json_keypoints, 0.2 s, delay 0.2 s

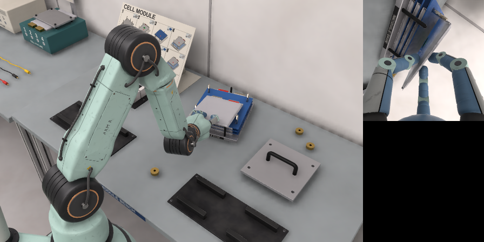R 433 -290 114, 89 -25 -38, 37 -8 93, 18, tips 0 -16 146, 15 9 147, -15 9 146. Base. Camera -566 -376 991, 74 13 -66, 16 -99 -2
{"arm": {"points": [326.1, -260.4, 159.6, 426.0, -288.9, 96.7, 440.0, -292.1, 131.7], "thumb": [0.0, -16.1, 146.1], "index": [15.1, 8.9, 146.9], "middle": [-14.9, 8.6, 146.2]}, "base": [0.0, 0.0, 0.000]}

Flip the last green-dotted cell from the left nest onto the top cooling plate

{"arm": {"points": [336.8, -261.4, 154.2, 437.4, -290.0, 92.8, 450.1, -292.9, 124.8], "thumb": [0.0, -11.5, 143.6], "index": [15.7, 8.6, 146.8], "middle": [-14.9, 8.6, 146.1]}, "base": [0.1, 0.0, 0.000]}
